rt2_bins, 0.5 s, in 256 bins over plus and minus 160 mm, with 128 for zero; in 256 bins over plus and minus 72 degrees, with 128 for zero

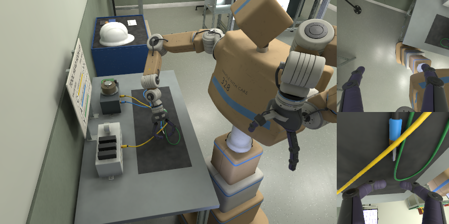R 313 -207 28, -3 55 -84, -98 16 14, 26, tips 0 -22 130, 0 21 130. L 256 319 473, 0 0 -100, 0 -100 0, 126, tips 0 75 146, 0 -74 147. Base. Camera 695 582 975, -34 -67 -66, -89 45 -1

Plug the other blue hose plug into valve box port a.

0 122 92 113 128 128 128 201 128 128 128 128 128 128 128 128 128 128 128 128 0 128 128 128 128 128 128 128 128 128
